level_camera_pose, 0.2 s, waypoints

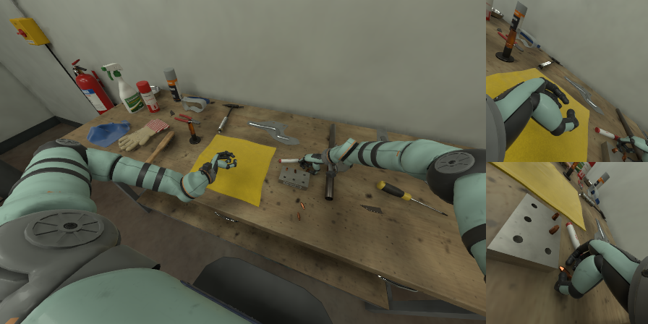R 264 555 433, 0 100 -1, -66 0 75, 9, tips 15 24 91, 15 54 92, 5 36 62. L -34 453 415, 93 20 30, 32 -11 -94, 6, tips 14 -26 91, 15 -52 92, 6 -37 62. Base. Head 22 46. Camera 707, -1 75 66, 100 2 0
R566639358500600499434500575009t500500500i500500500m500500500 L491613354593520530532489406006t500500500i500500500m500500500 B500500500 E500500

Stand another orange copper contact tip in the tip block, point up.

R566640358500600500434500575009t500500501m500500499 L491613354593520530532489406005m500500499
